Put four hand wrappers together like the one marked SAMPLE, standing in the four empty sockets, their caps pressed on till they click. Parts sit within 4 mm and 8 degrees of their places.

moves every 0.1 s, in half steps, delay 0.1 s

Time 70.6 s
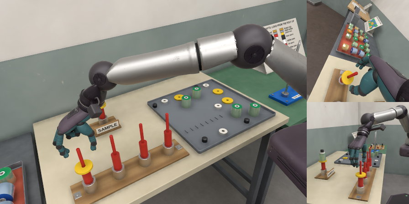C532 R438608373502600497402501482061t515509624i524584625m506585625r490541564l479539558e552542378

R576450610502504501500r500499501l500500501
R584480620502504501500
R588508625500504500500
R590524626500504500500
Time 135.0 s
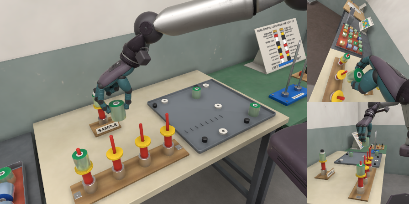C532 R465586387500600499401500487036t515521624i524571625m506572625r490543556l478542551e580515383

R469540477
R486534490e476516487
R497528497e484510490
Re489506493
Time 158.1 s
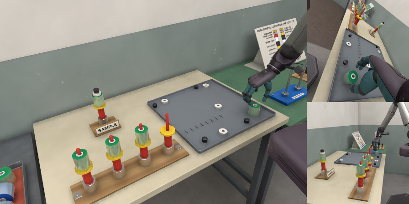C532 R602634460500600500401500488054t515512624i524581625m506582626r490540566l479539559e622512416

R497534497e493516525
R497542497e494520531
R499540498e494520531
R501534498
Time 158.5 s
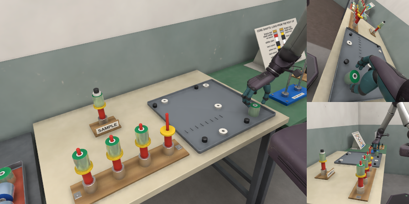C532 R602639460500600500401500488054t515512624i524581625m506582626r490540566l479539559e621514419

R501524498
R501518498
hold
hold
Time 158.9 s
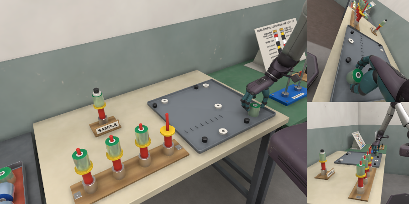C532 R602643460500600500401500488054t515512624i524581625m506582626r490540566l479539559e621516423

hold
hold
R502502501t500505500i500495500m500495500
R504502501500498500500
Rt500505500i500495500m500495500
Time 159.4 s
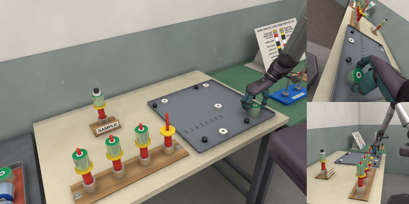C532 R602644460500600500401500488050t515514624i524579625m506579626r490540566l479539559e621517423

Rt500504500i500496500m500495500
R502500499502498501500t500504500i500496500m500495500
Rt500504500i500496500m500495500
Rt500499500i500496500m500499500
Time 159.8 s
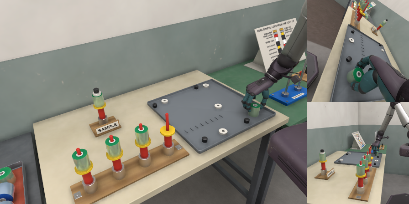C532 R602644460500600500401500487040t515519624i524574625m506573626r490540566l479539559e621517424

R501498498500498500500t500505499i500498500m500497499
R501492498t501516497i499495499m500493497r500500498l500501498
R499482498t502526494i499491498m500489496r500500497l501500497
R493466496t502526493i499489497m500488496l501501497
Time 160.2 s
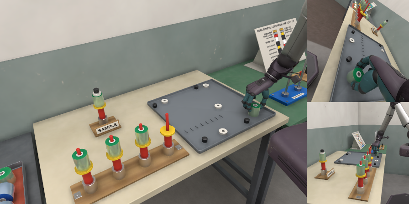C532 R602644460500600500401500486037t515520624i523573625m506572625r490540565l478539558e621517424

R482452489t502525493i499487497m499487496r500500497l501501497
R459438476500498500500m499486496r500500497
R434430461l500500498
R410426451500496500500m500487496r500500497l500500498
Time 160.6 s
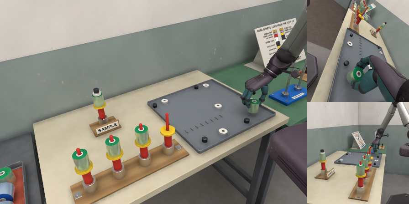C532 R598637458500600500401500486036t516521624i524573625m506572625r490540561l479540555e620513418

R395426443500496500500
R386428438500496500500t501525493r500501497l500501498
R382430437500496500500
R381432435499496502500
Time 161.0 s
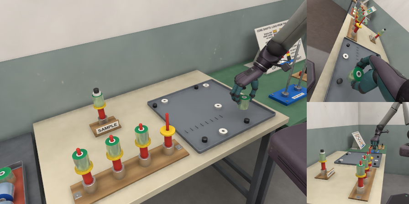C532 R582626450500600500401500484036t516521624i524573625m506572625r490541558l479541552e618507405

R379434432499496502500r499501499l500501499
R378434432499496502500
R378434432499494502500
R379432432r500501499
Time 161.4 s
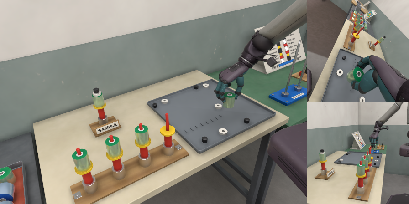C532 R563616440500600500402500482036t515521624i524573625m506572625r490542557l478542551e618503393

R379430432500496500500
R379430432500496500500
R378432430
R378432430499496502500
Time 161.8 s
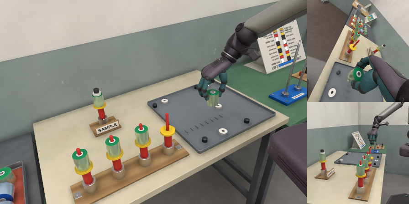C532 R544605430501600500402501479036t515521624i524573625m506572625r490542556l478542551e618502386

R376432429501496502500
R376432429501496502500
R377436427499496502500
R382444431499496502500e457506505
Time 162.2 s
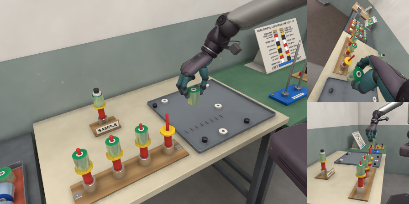C532 R525595419500600500403500477036t515521624i524573625m506572625r490542556l478542551e616502385

R391456437499496502500
R406476448
R426498459
R453514475
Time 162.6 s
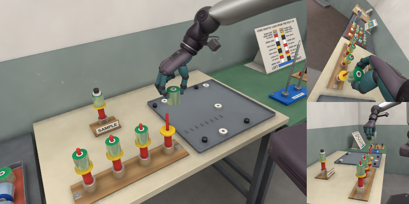C532 R508589410500600500403500475036t515521624i524573625m506572625r490542556l478542551e609503386

R476522487
R493522494
R499516498
R501512498
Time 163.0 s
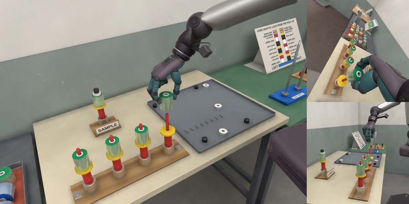C532 R503593407500600500403500475036t515521624i524573625m506572625r490542556l478542551e605505388

hold
R502504499
R502502499
hold
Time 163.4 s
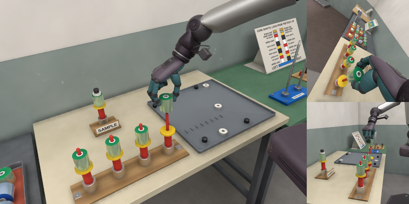C532 R503594407500600500403500475036t515521624i524573625m506572625r490542556l478542551e604505388

hold
hold
R502506499
R502514501498500499500
R502520501
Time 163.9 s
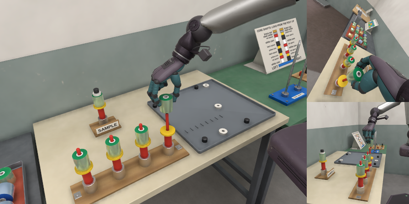C532 R503595407500600500403500475036t515521624i524573625m506572625r490542556l478542551e604505388

R502520501
R502518501
R502514499
R502512499
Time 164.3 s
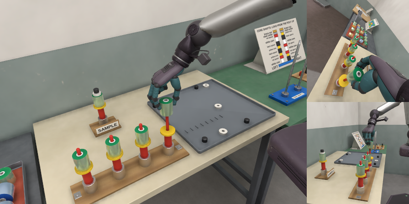C532 R503598407500600499403500475036t515521624i524573625m506572625r490542556l478542551e602506390

R502510499
hold
hold
hold
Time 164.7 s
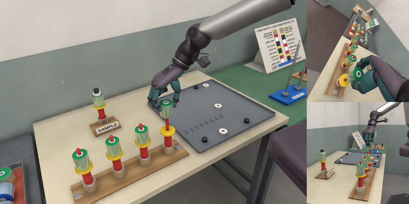C532 R503600407500600499403500475036t515521624i524573625m506572625r490542556l478542551e602506390

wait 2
R502514499
R502534499
R502558499
R502570499
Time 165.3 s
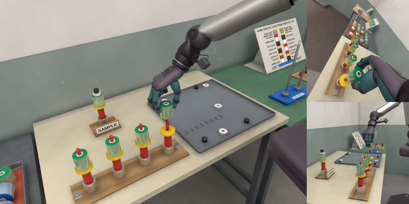C532 R503602407500600499403500475036t515521624i524573625m506572625r490542556l478542551e601506391

R502570499
R504560499
R504542499
R504528499
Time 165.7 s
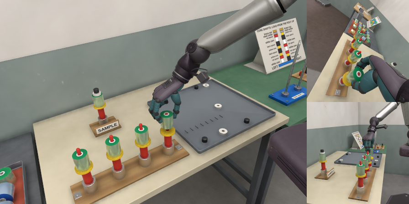C532 R503612407500600499403500475036t515521624i524573625m506572625r490542556l478542551e597509395

R502514499
R502506499
hold
hold
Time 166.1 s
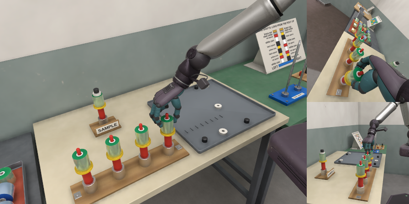C532 R503616408500600499403500475036t515521624i524573625m506572625r490542556l478542551e595510397

hold
Rt500519495i498490498m500490497
Rt500506499i499496499m500497499
R502496499t500499500i500501500m500501500
R502494499t500497500i501503500m500503500
R502484499t500496500i500505500m500505500
R502468499t500493500i500508500m500508500r500500503l501498502
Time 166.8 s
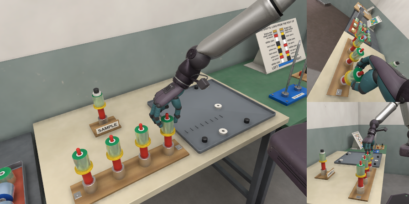C532 R503616407500600499403500475040t515519624i524574625m506573625r490542556l478542551e595510397

R504444499t500495500i500504500m500506500r500499504l501497503
R506418500500498500500t500498500m500503500r500498507l501498506
R512392501500496500500l500499505
R523374508r500500504
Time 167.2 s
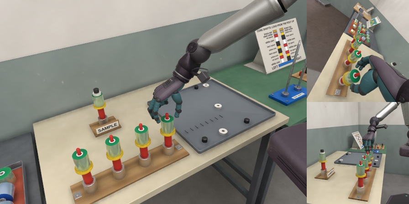C532 R504609408500600499403500475052t515513624i524580625m506580625r490541560l479539555e598508394

R545374516502496501500r500500502l500500502
R569390527500494500500r500500502l500500502
R593444538500494500500
R610500546500494500500
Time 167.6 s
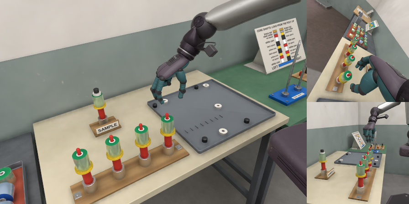C532 R509591410499600500404499472052t515514624i524580625m506580625r490540565l479539559e608504388

R612554547500494500500r500500501
R608584546500494500500
R605600543500494500500
R607604541500494500500e495504519
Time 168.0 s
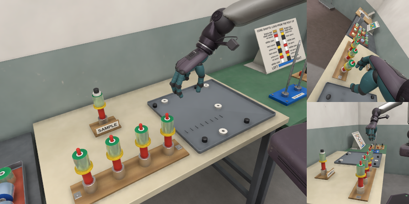C532 R525594417499600500405499469052t515514624i524580625m506580625r490540566l478539559e615502385

R607606541
R607606541500494500500
R605608541
R601608540500494500500
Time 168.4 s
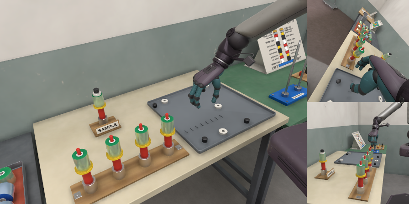C532 R541611424499600499406499467052t515514624i524580625m506580625r490540566l478539560e614503389

R593606533
R581602528502494501500
R563592519
R544580512
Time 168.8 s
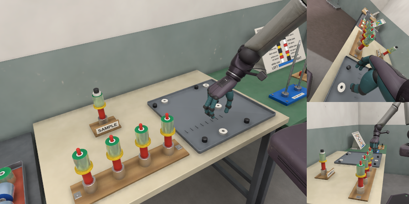C532 R555627430499600499407499464052t515514624i524580625m506580625r490540566l478539560e612506400

R525562507
R512546503
R504530501
R501518498
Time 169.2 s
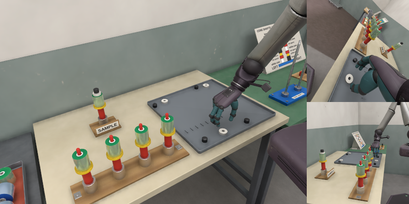C532 R560639432499600500407499463052t515514624i524580625m506580625r490540566l478539560e610511410

hold
hold
hold
hold
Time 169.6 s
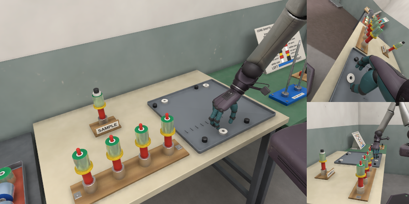C532 R560641431499600500407499463052t515514624i524580625m506580625r490540566l478539560e609512413

R504508499t500504500i500498500m500498500
R504518499t501516498i499493499m500492498r500500498l501500498
R506532500t500506499i499497500m500497499r500500499l501500500
R506542500t501518497i499490499m500490498r500500498l500501498e484524537
R506540500t499494501i500500501m500500501r500500501l500500501e484524535
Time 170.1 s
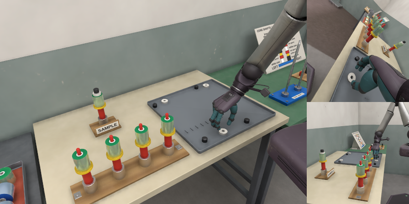C532 R561643432499600500407499463036t516524623i523575625m506575624r490540565l479539559e609513415

R504534499e486522529
R503524497e492516521
R503516497e496512515
Re500506508
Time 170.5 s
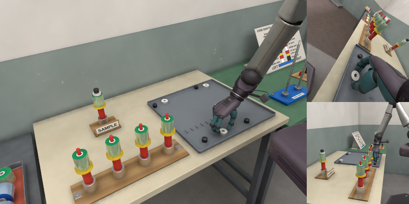C532 R561649432499600500407499463040t515519624i523575626m506575625r490540566l479539559e607516420

hold
Rt501500500
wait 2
R502500499500500500500t501504500i500495500m500495500
hold
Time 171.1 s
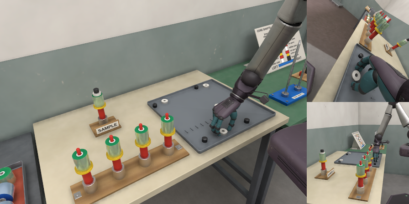C532 R561650432499600500407499463041t514519624i523575626m506575625r490540566l479539559e607517420

R501500498i500494500m500495500
R501500498500502500500t500504500i500494500m500495500
Rt500504500i500494500m500495500
Rt500504500i500494500m500495500
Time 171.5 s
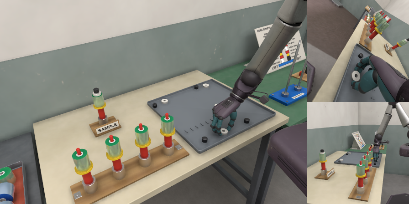C532 R561650431499600500407499463031t515522624i523568626m506568625r490540566l479539559e606517420

R502500499500502500500t500499500i500494500m501500500
R502498499t500503499i500498499m500499499
R504492499500502500500t501508499i500497499m500497499r500500498l500501498
R502482499t501511498i499497498r500500497l501500497
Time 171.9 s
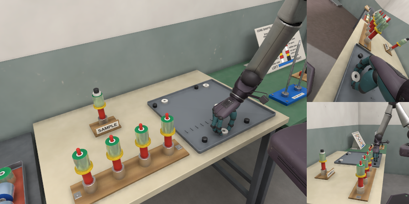C532 R561650431499600500407499464029t515522624i524565626m506566625r490540566l479539559e607517420

R495462495t501507499i499497499l501500497
R482442489500502500500r500500497l501500498
R459424476i500496499r500500497l500500498
R437410466500504500500l500500498
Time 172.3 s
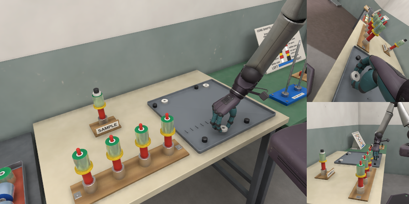C532 R559644431499600500406499465028t515523624i524566625m506566625r490540562l479539556e607514416

R418402457r500501497l500501498
R408396450500504500500t500507499i499496499m500496499
R402394447500504500500l500501499
R399392446499506502500r500501498l500501499
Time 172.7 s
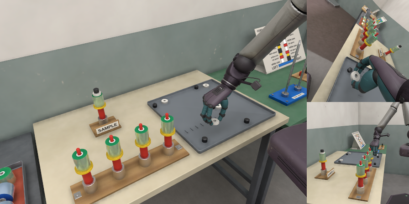C532 R547630425500600500406500467028t515523624i524565625m506566625r490541559l479540554e609508402

R399394446l500501499
R396394447499506502500
R394394447t501508498m500496498r499501499l500500499
R393394444500506500500
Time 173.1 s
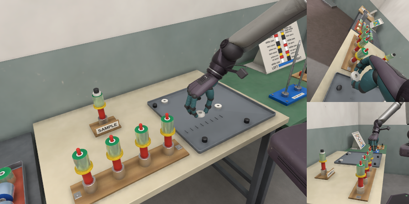C532 R531613417499600500405499469028t515523624i524565625m506566625r490542558l478541553e611504391

R391398442
R388404441499506502500i499495499
R382414439499506502500t501509499
R378422438499506502500r500501499l500501499
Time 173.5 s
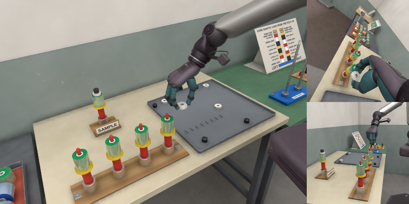C532 R514598408500600500404500472027t515523624i524565625m506566625r490543557l478541552e610503387

R374434437e436516493
R371446434499506502500
R367458431
R363466430499506502500
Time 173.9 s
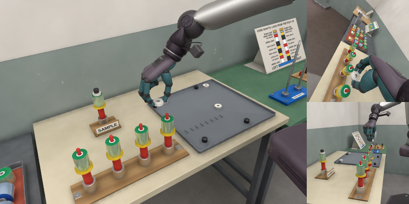C532 R494588398500600500403499474027t515523624i524565625m506566625r490543556l478542551e601506386

R362476430
R360486429502506501500
R360494429
R360498429501506502500
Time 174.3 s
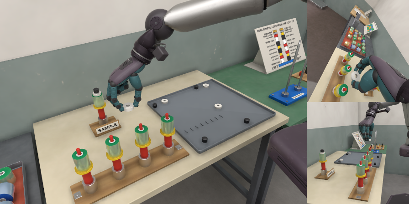C532 R472585388500600500403500477027t515523624i524565625m506566625r490543556l478542551e586512384

R364502428499506502500
R368506429
R383516435499504502500
R399524446
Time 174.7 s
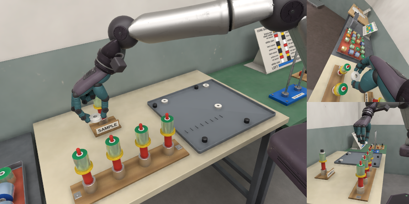C532 R450585377500600500402500479027t515523624i524565625m506566625r490543556l478542551e567524380

R428532460
R457538476501502502500
R480536488
R493528496
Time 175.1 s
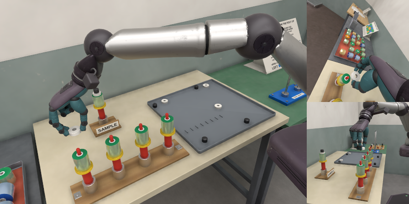C532 R439590371500600500402500480027t515523624i524565625m506566625r490543556l478542551e555538377

R499518498
R501510498
R502506499
hold
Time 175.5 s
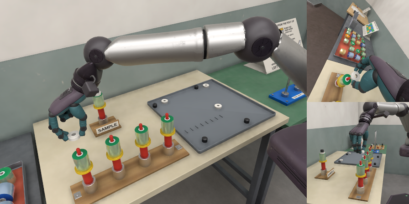C532 R438594370499600500402499481027t515523624i524565625m506566625r490543556l478542551e554539376

R502502501
hold
R502500501
hold
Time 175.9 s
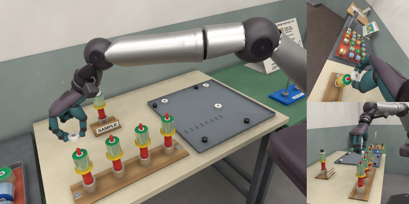C532 R438594370499600500402499481027t515523624i524565625m506566625r490543556l478542551e554539376

hold
hold
Rt500509498i500496499
R506498500
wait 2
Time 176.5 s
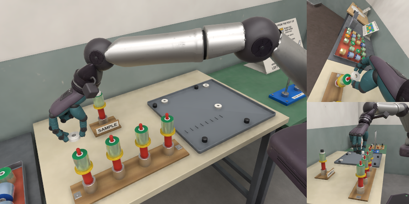C532 R438594371499600500402499481027t515523624i524565625m506566625r490543556l478542551e554539376

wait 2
R500508500498500499500
R500518500499500498500
R499536498
R499546498499500498500
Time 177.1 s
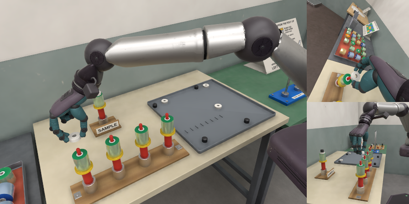C532 R438595371499600500402499481027t515523624i524565625m506566625r490543556l478542551e554540376

R501546496
R502538499
R502526501
R502518501
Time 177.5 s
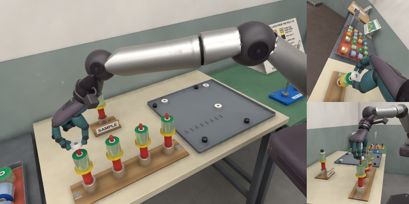C532 R438602370501600499402500481027t515523624i524565625m506566625r490543556l478542551e552542377

R502514501
R502510499
hold
hold
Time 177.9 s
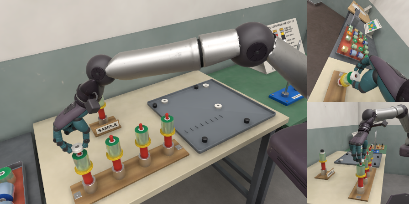C532 R437605371501600499402500481027t515523624i524565625m506566625r490543556l478542551e552542377

hold
hold
R502510499
R502520499
R502526499e492510492
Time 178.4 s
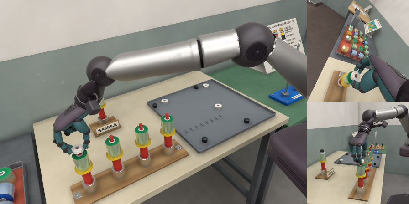C532 R437606370500600499402500481027t515523624i524565625m506566625r490543556l478542551e552542377

R502522499
hold
Rt502509498i499496499
hold
